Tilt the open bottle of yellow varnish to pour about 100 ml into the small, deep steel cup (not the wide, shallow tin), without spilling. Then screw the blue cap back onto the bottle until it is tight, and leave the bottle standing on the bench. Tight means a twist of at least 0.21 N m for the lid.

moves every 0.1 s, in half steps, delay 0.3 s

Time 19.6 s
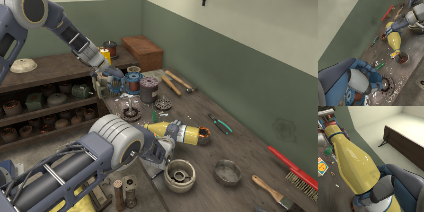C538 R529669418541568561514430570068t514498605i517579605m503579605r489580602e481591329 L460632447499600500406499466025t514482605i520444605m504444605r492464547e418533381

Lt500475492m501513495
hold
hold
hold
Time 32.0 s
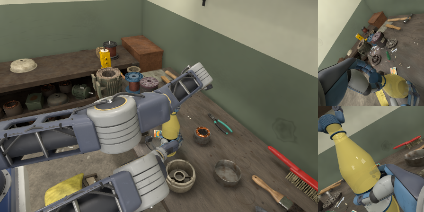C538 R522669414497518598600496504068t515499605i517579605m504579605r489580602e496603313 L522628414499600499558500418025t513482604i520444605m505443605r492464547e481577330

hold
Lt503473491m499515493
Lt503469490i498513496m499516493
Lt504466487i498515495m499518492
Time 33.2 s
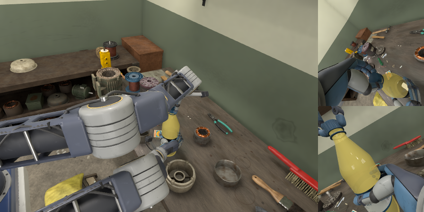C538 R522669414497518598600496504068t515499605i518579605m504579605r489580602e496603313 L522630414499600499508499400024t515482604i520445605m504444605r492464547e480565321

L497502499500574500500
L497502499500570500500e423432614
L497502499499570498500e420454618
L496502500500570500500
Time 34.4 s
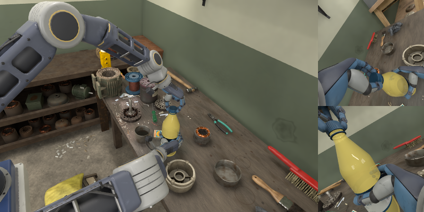C538 R522669414497518598600496504068t515499605i518579605m504579605r489580602e496603313 L522630413500600501403500525024t514482604i519445605m503444605r492464547e442546377

Rm500487499r501494501 L494500501498528501500t500496499i500502499m500502499
R498500497 L496502500501510502500t500502500i500498500m500498500
L496500500501502502500t500503500i499496500m499496500
L496500500498492501500t499507499i499493500m500492500r500501501
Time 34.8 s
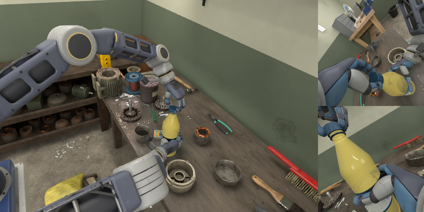C538 R522669414497517598600496504068t516499605i517579605m503579605r489580602e496603313 L522631413501600500422500562025t514482604i520445605m504444605r492464547e445557382

L497500499498470501500t498511499i500487500m501486500r500501504
L499498498500444500500t498507500i500487500m502491500r500501505
L499496498500418500500t499502500i501493500r500500505
L499496498500402500500i501500500r500501505
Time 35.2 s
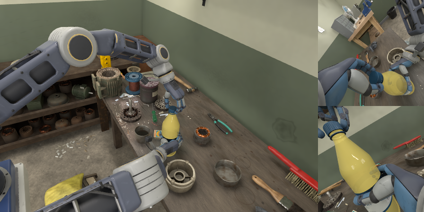C538 R522669414497517598600496504068t515499605i518579605m503579605r490580603e496603313 L522631414500600500417500556041t514489604i519436605m503435605r492465548e444555382

L499496498501396502500t500498500
R500498500 L497498499501400502500i500502500
L497498499503412501500
R499498498 L497498499503420501500
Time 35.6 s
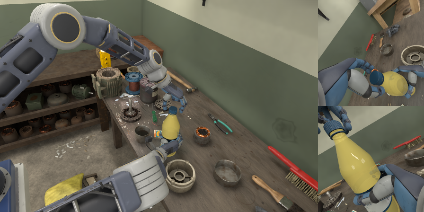C538 R522669414497517598600496504068t515499605i518579605m503579605r490580603e496604313 L522631413499600500401499490049t513492604i520430605m505431605r492466554e443539372

R499498498 L500498500502424499500
L502498499502426499500e587530378
L501498497501428502500e587554378
L501496497501426502500
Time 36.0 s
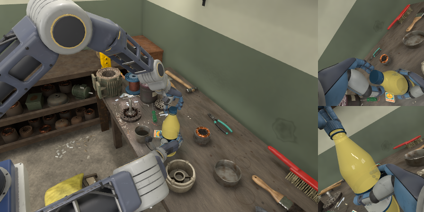C538 R522669414497517598600496504068t515499605i518579605m503579605r490580603e496603313 L521631414500600499426499433048t513491604i520431605m505431605r492466555e457536350

L502496499501424502500
L505496497503424501500
R498498501 L504496495504434502500
L501498495502448503500
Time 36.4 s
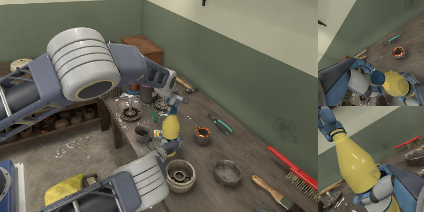C538 R522669414497517598600496504068t515499605i518579605m503579605r490580603e496603313 L521631414500600499467499406048t513491604i520431605m505431605r492466555e470545331

L499500498501472502500
Rr500495500 L499500498500492500500
hold
R499498498 L499498498500500500500
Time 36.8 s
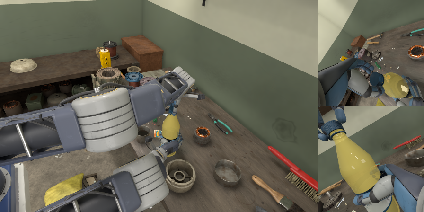C538 R522669414497517598600496504068t515499605i518579605m503579605r490580603e496604313 L522631414499600500512500401048t513491604i520431605m505431605r492466555e480566320

hold
hold
L498500497
L497500495t500494500i500505500m500505500
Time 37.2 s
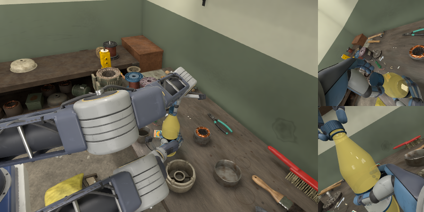C538 R522669414497517598600496504068t515499605i517579605m503579605r489580602e496604313 L522631413499600500512500401048t513491604i520431605m505431605r492466555e480566320

hold
L496496498500498500500i500505500
Lt500496500i500505500m500504500
Lt500496500i500505500m500504500
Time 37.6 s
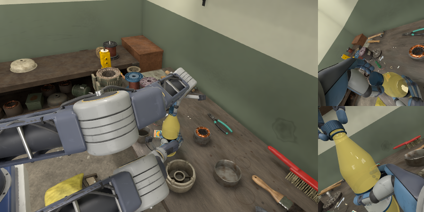C538 R522669414497517598600496504068t515499605i517579605m503579605r489580602e496604313 L522631413499600500512500401042t513488604i520433605m505433605r492466555e480566320

Li500505500m500504500
Lt500497500i500505500m500504500
Lt500502500i500505500m500504500
Li500499500m500504500
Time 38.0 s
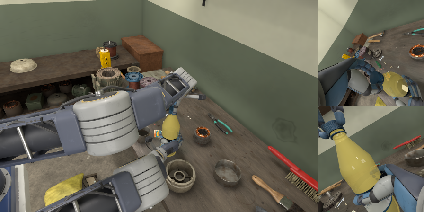C538 R522669414497517598600496504068t515499605i517579605m503579605r489580602e496604313 L522631413499600500513500401032t513484604i520439605m505438605r492466555e480566319

Li500499500m500504500
L499498498500504500500m500504500
L499498498500520500500t500494499i499504499m500502499
R498498501 L500498500500540500500t501484498i499509498m500505498r500500498
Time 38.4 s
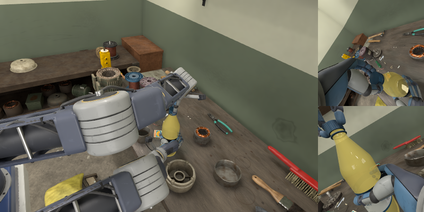C538 R522669414497517598600496504068t515499605i517579605m503579605r489580602e496604313 L522631413499600500513500401031t513486604i520441606m505443605r492466555e480566320

L498500501499564498500t501482497i499509498m500506498
L496500500499580498500t501481496i499509498m500508497r500500497
L496500498500580500500t501478494i499511497m500510496
L500500496500574500500t501475492i498513496m500511495r500500498e425420610
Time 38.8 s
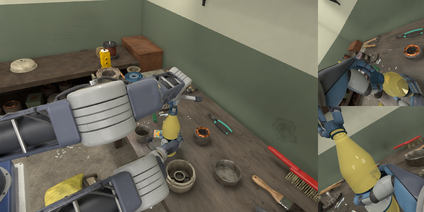C538 R522669414497517598600496504067t515499605i517579605m503579605r489580602e496604313 L522631413499600500491500400027t513483604i520443605m505444605r492466554e478561320

L500500496500572500500t501472491i498515495m500512495r500500498e422444617
L499500498500572500500t501470489i497517494m499514494r500500498e420466618
L499500498500570500500t502468488i498518494r500500498
L497498499499560498500r500500498
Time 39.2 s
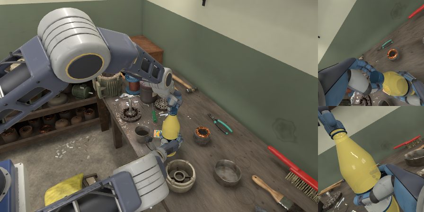C538 R522669414497517598600496504067t515499605i517579605m503579605r489580602e496604313 L522631413499600500433500426025t514482604i520443605m505444605r492466551e460537344

L497498499497550499500r500499498
L497498499498544501500
R499498498 L499498498500540500500t502472490i497516495m501513495
L499498498499538498500t501479493i497513496m501509496r500499499
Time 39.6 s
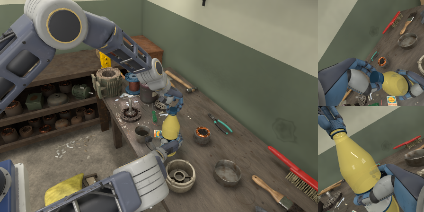C538 R522669414497517598600496504067t515499605i517579605m503579605r489580602e496604313 L522631413500600501409500459025t513481604i521443605m504445604r492466549e449535361

L497498499497538499500t501478493
L497498499498536501500
L497498499500534500500r499499500
L496498498500534500500t501475492i498515496m500511496
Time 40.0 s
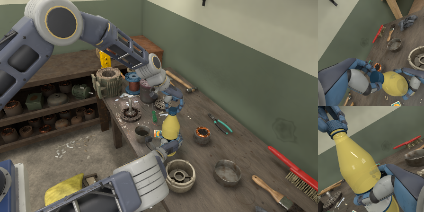C538 R522669414497517598600496504067t515499605i517579605m503579605r489580602e496604313 L522631413500600501401500488025t513482604i521443605m504445605r492465547e443538371

L497498499500532500500t500472490i498517495m500512495
L499498498500532500500t500469488i498519494m500514494
R500498500 L497498499500532500500t499469488e510524510
L497498499500530500500i497519493e512526509
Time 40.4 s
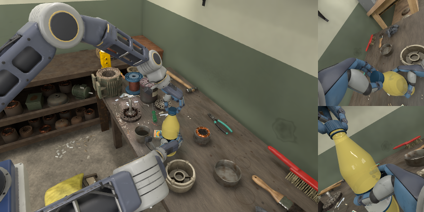C538 R522669414497517598600495504067t515499605i518579605m503579605r490580602e496604313 L522631413500600501401500514025t515481604i520442605m504445604r491464547e441543376

L498498497501530502500t497469488
L498498497501528502500
L498498497498528501500
L497498499498528501500
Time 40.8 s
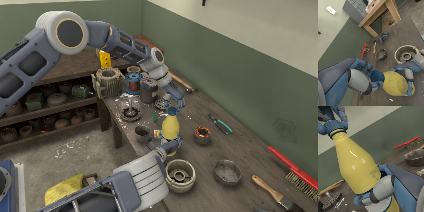C538 R522669414498517598600495503067t515499605i518578605m503579605r490580602e496604313 L522631413501600501407500536024t517481604i520442605m504446604r491464547e442548379

L497498499500526500500t494469488m501512495
L496498498500526500500
Rt500538496r500494501 L496498498501524502500t491469487m501511495
L497498499501514502500
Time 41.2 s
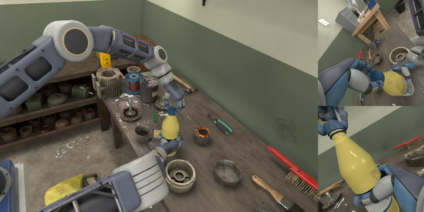C538 R522669414498517598600495503067t514498605i518578605m503579605r490580602e496604313 L522631413500600500416500554024t519481604i518442605m504447604r491464547e444554381

L496498498500506500500
L496498498t490469487
hold
Lt495476492i499515495m500509496
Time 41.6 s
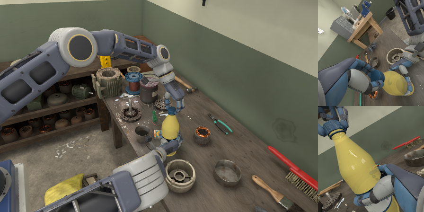C538 R522669414498517599600495503067t514498605i518578605m503579605r490580603e496604313 L522631413500600500423500564024t519481604i518442605m504446604r491464547e445558382

Rt501539496r499495500 L498498497501498502500t497492498i500505499m500503499
L498498497501494502500t501501500i500499500m500499500
L499498498500490500500t500503500i500497500m500497500
Rt501529499i500485501m500490499r500496500 L499498498500490500500t500505500i500496500m500495500
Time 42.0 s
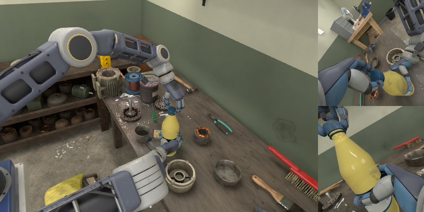C538 R522669414498517598600495503067t514498605i518578605m503579605r490580603e496604313 L522631413501600500423500564025t518481604i518441605m504446604r491464547e445558382

R499500498t500510501i500495501m500497500r500499500 L498498497500494500500t496512500i501487500m501485500r500501504
R499500498t500499500i500501500m500501500r500501500 L498496497t495509500i501488499m501483500
Rt499497500i500502500m500503500r500503500 L499478498t495505500i501494499m501489500r500501504
Rt499496500i500504500m500505500r500505500 L496458498500498500500i501500500m501498500r501501504
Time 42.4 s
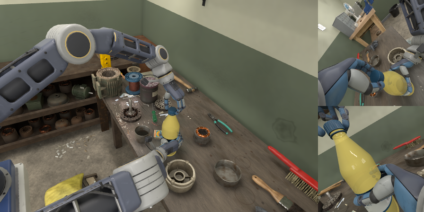C538 R522669414497517598600495504068t515498605i518579605m503579605r489580602e496604313 L522631413500600500419500559034t519485604i518437605m504441605r491464547e444556382

Rt498487496i500516495m500517496r500516496 L487442489500492500500r501501504
Rt498480490i500530483m500524489r500524489 L473434481500484500500t499499500
Rt498478485i500524485m500523487r500523486 L455432466500476500500i500501500
R500498496t499485488 L440438456500470500500
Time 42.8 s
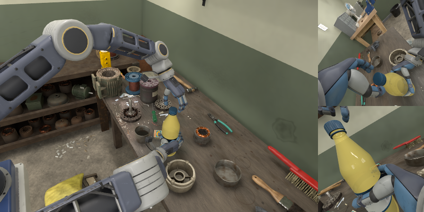C538 R522669414497517598600495504081t514491604i518587604m503587605r489588602e496604313 L521624412500600500417500556051t514492604i520429605m505429605r492466554e442550380

R500494477i500503497m500507495 L446452459500474500500
R499490454 L461468469500482500500
R499486438 L479484484501490502500
R500482428
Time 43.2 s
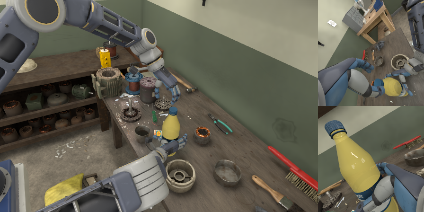C538 R522669412497517598600496504081t513469590i518611590m503609592r489610588e497603312 L510611404500600501408500539050t513492604i520430605m505429605r492466555e430529371

R501468421e532450456 L499498498
R501456421
R501456437500500500500
R502464455
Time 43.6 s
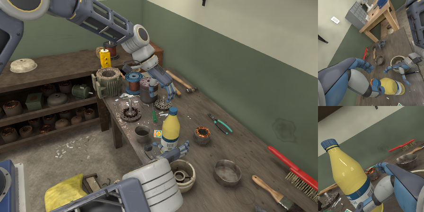C538 R522665397497517598600496504081t513469589i518611590m503610591r489611588e504594303 L508609402500600501406499535050t513492604i520430605m505429605r492466555e428526368

R499480475 L497498499
hold
hold
L499498498
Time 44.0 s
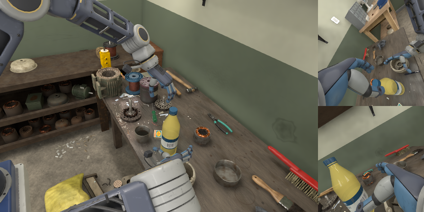C538 R523658387497518598600496504081t513469589i518611590m503610591r489611588e507586297 L508609402500600501406499535050t513492604i520430605m505429605r492466555e428526368

hold
hold
hold
hold
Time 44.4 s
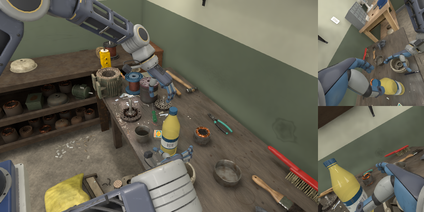C538 R523658386497517598600496504081t513469589i518611590m503610591r489611588e508586296 L508609402500600501406499535050t513492604i520430605m505429605r492466555e428526368

hold
hold
hold
hold
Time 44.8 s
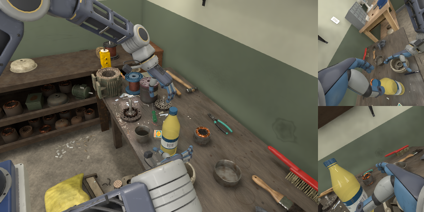C538 R523658386497517598600496504081t513469589i518611590m503610591r489611588e508586296 L508609402500600501406499535050t513492604i520430605m505429605r492466555e428526368

hold
hold
hold
hold
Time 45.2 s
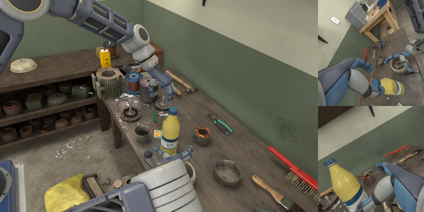C538 R523658386497517598600496504081t513469589i518611590m503610591r489611588e508586296 L508609402500600501406499535050t513492604i520430605m505429605r492466555e428526368

hold
hold
hold
hold
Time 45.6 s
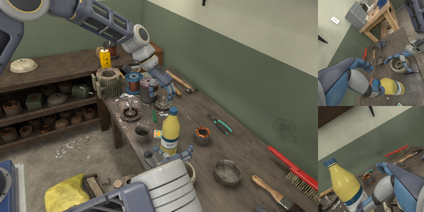C538 R523658386497517598600496504081t513469589i518611590m503610591r489611588e508586296 L508609402500600501406499535050t513492604i520430605m505429605r492466555e428526368

done
